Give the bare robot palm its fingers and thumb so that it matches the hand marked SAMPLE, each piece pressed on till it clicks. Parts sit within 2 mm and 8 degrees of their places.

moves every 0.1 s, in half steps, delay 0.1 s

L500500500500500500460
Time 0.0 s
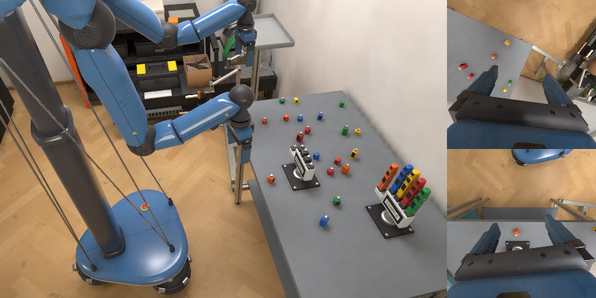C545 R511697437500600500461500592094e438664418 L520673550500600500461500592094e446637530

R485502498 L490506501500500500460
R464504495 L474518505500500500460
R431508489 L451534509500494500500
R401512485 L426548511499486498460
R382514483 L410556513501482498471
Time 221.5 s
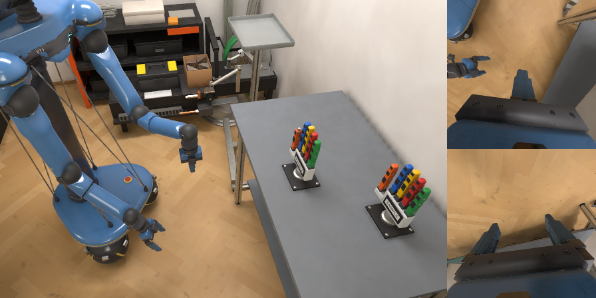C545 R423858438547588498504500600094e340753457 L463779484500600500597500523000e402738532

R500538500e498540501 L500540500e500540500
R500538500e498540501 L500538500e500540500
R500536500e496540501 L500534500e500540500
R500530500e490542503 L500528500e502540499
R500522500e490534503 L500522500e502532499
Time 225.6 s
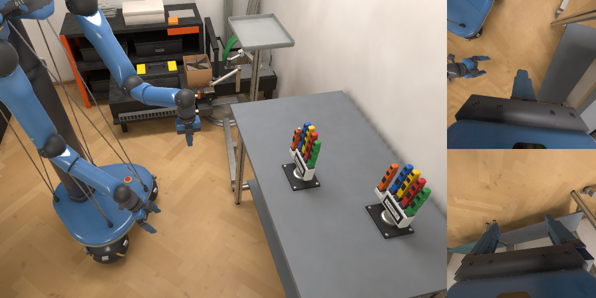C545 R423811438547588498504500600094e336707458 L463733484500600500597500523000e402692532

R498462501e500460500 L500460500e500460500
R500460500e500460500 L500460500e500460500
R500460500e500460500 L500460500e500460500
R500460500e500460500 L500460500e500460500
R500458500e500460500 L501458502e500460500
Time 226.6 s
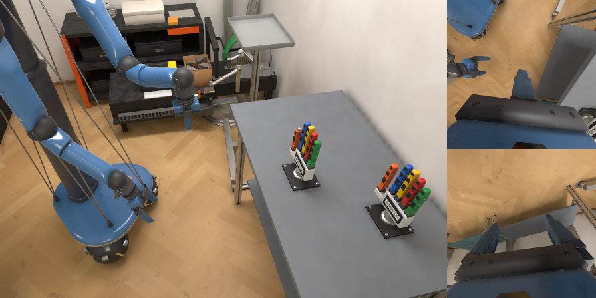C545 R423788438547588498504500600094e337685458 L463710484500600500597500523000e402669532

R500466500e506460498 L500466500e498460501
R500474500e510462497 L500474500e498464501
R500482500e506474498 L500480500e498476501
R498488501e500486500 L500488500e500488500
hold
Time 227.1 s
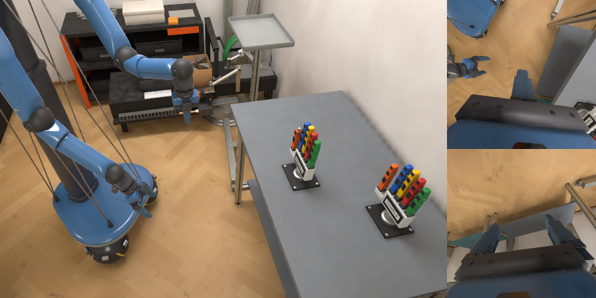C545 R423781438547588498504500600094e338677458 L463703484500600500597500523000e402662532

hold
hold
hold
R494492502501502502460 L497504497502488501540
R488480501499504504460 L494514493507472502540
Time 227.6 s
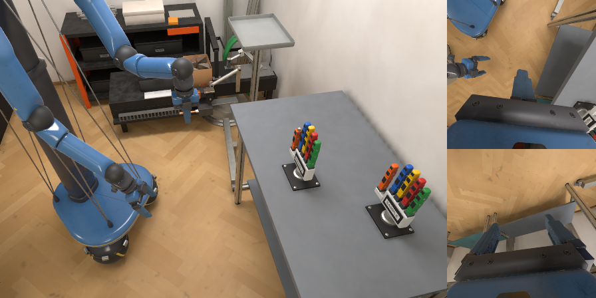C545 R423780438546589498505500600094e337677458 L463703484500600501597500526000e402661532

R476466502500506506460 L487526491512450505540
R466452503500510508500 L482536488515432509540
R459446502501512510460 L479536489516422512532
R455442502501514512465 L477532492516418514500
R452440504503514512500 L476528494513418519500
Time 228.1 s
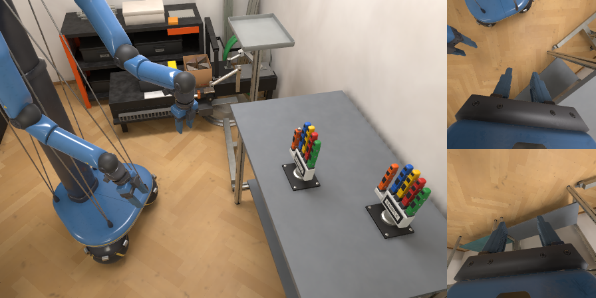C545 R413767439538592494515500599054e322677463 L458712481486598511562500579043e406657526

R448438505503514512500 L473524499510418522500
R444434506502514514500 L472514503508416523500
R440432508502514514500 L471506508505418526500
R436430509504514514500 L471498514499418527500
R430428510506516515500 L470490520495418528500
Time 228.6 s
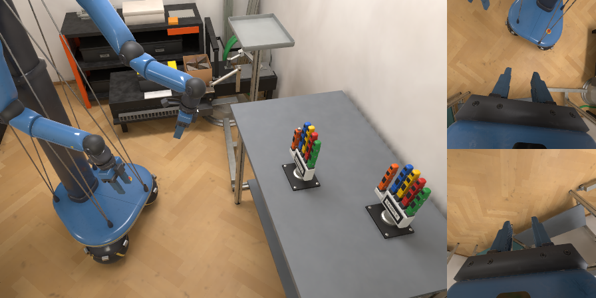C545 R397749441526596492528500596042e307674467 L451716483459591494486500599043e409657531

R424424512506518515500 L468478529489420530500
R421422513507518517500 L468466537485422529500
R415420514507516517500 L471454547480426528500
R413422517506516515500 L473444555477430525500
R413424517506518515500 L473434563475436521500
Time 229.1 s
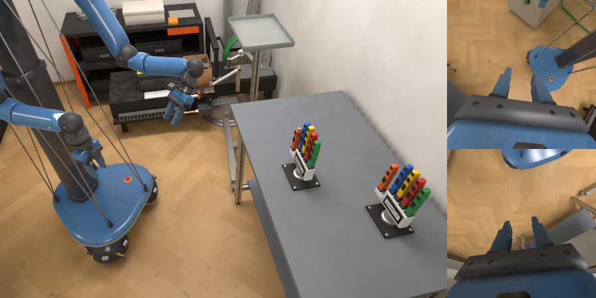C545 R375727445511599495543500590042e293669473 L443706494458575449423501564043e393671552

R417428516506516515500 L476430566474444519500
R429440513505512513500 L481436561479458514500
R445454510505510511500 L486446549484470508500
R465470507504508507500 L492462533487480505500
R480484503503504503500 L497478519492490502500
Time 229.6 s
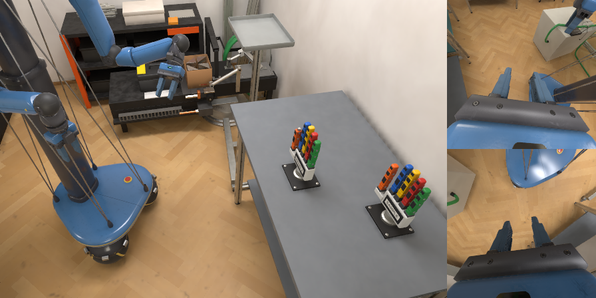C545 R358712448501600499553500585042e285663480 L438690509475559423405500531043e376676562

R490494501 L498492509496496501500
hold
hold
hold
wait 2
B501499501
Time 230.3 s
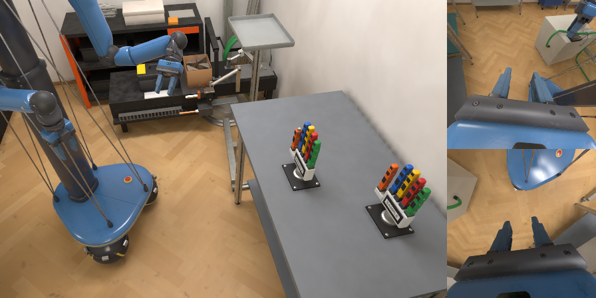C545 R357711448500600500553500585042e284663481 L438689510476557422404500529043e375676562

B504497502
B508496504
B511494505
L503500497 B514492507
B517490508
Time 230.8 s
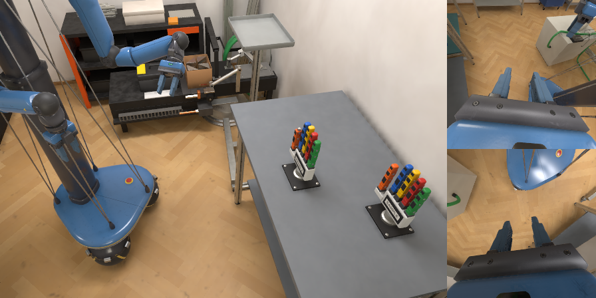C545 R361711445500600500552500586042e289663476 L441689508477557421404500528043e378676559

B520489510
B522488511
B525487512
B527485514
B530483515
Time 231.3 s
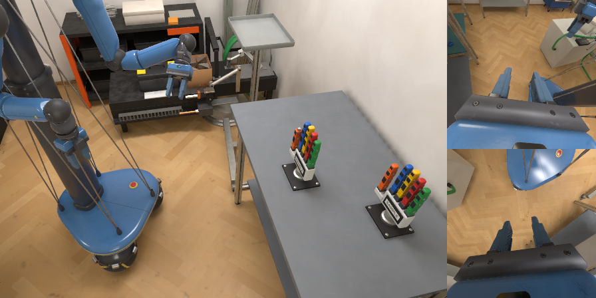C545 R375711436500600500548500588042e301663464 L452689503481557420403500523043e387676551

R502500499 B532482516
B535481517
B536480518
B538479519
B540478520
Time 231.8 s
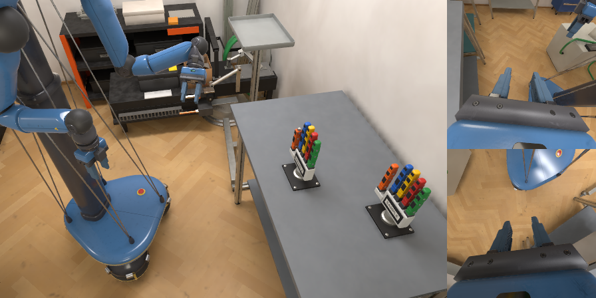C545 R396711423500600500542500591042e320663446 L469689495486557419401500517043e400676539

B542477521
B543477522
B544476522
B544476522
B545475522
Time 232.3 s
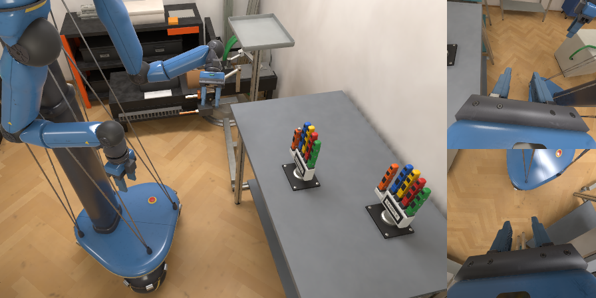C545 R424711410500600500534500594042e346663427 L490689488493557418400500508043e417676526

B545475523
B545475523
B546476523
B546475522
B545475522
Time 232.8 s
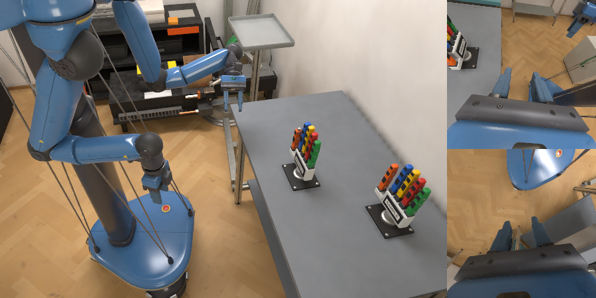C545 R453711399500600500526500597042e375663409 L512689482500557418400500500043e437676513

B544476522
B543477522
B542477521
B541477520
B539478520
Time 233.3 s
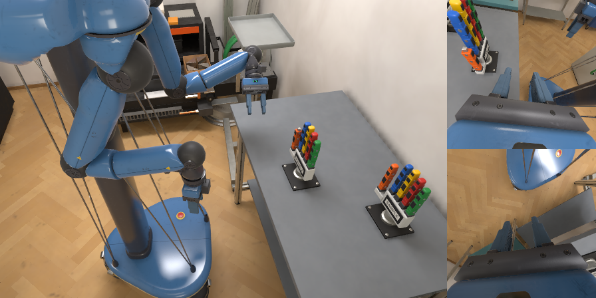C545 R482711391500600500518500598042e403663394 L534689478507557418400500491043e456676503

B538479519
B536481518
B534482517
B531483516
B529484514
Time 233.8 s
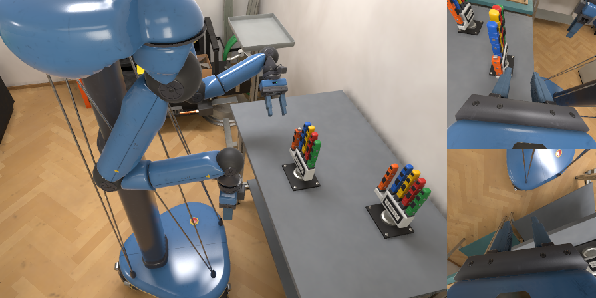C545 R507711386500600500511500599042e427663383 L552689477513557419401500484043e473676497

B527485513
B524486512
B521488511
B518490509
B516491508
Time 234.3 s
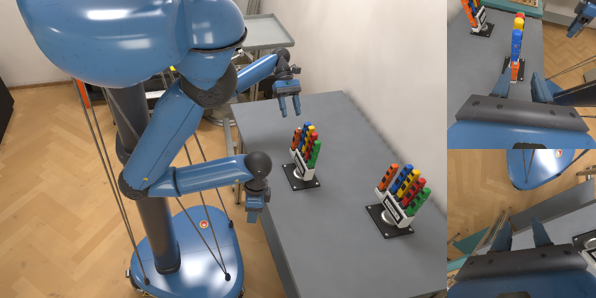C545 R523711383500600500506500600042e443663377 L564689476516557420402500480043e484676493

B513493507
B510495505
B506496503
hold
hold
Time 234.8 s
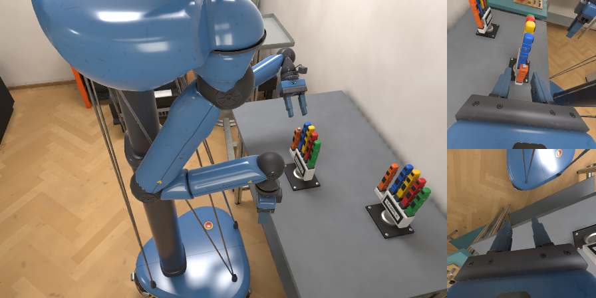C545 R529711383500600500505500600042e449663375 L569689476518557420402500478043e488676491

hold
hold
hold
hold
hold
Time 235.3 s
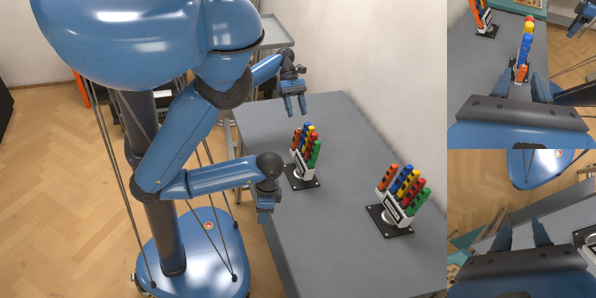C545 R528711383500600500505500600042e449663375 L568689476518557420402500478043e488676491

hold
hold
hold
hold
L502496491
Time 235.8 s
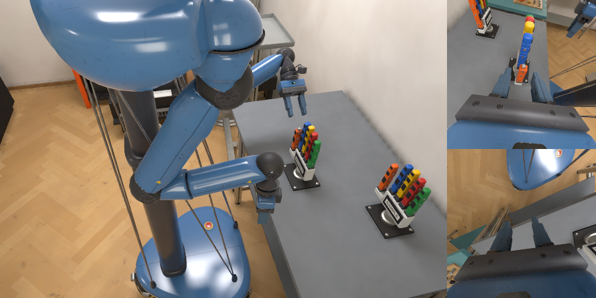C545 R528711383500600500505500600042e449663375 L568689476518557420402500478043e488676491

L505492478
L507486463
L509482448
L511482439500502500500
L513484439
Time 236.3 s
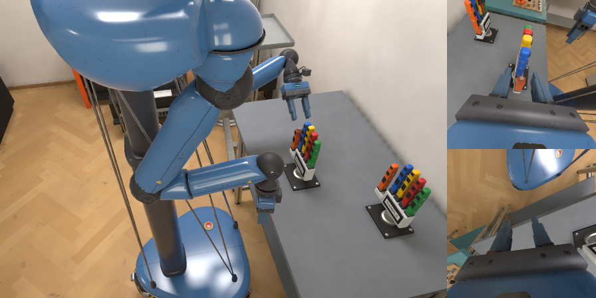C545 R528711383500600500505500600042e449663375 L570685465517558420402500479043e488676489

L511488447
L508494459
L505498472
L504498482
L502500491
